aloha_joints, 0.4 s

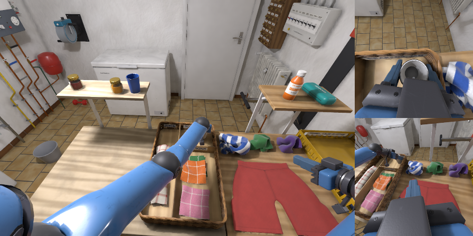R joints 39 16 131 57 -105 -32, 512 -333 287, 75 43 -50, 50 -86 0, 0. L joints -18 53 32 -11 -47 17, 815 8 65, 63 -6 -78, -10 -100 0, 61. Torso joints 627. Base. Head 13 41. Camera 113 18 761, 73 16 -66, 22 -98 0
[-0.316, 0.929, 0.554, -0.189, -0.821, 0.299, 0.65, 0.681, 0.280, 2.285, 0.990, -1.825, -0.559, 0.00, 0.627, 0.000, 0.000, 0.000, 0.220, 0.719]

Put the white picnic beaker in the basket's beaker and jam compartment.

[-0.315, 0.938, 0.518, -0.193, -0.794, 0.305, 0.62, 0.681, 0.280, 2.285, 0.990, -1.825, -0.559, 0.03, 0.627, 0.000, 0.000, 0.000, 0.220, 0.720]
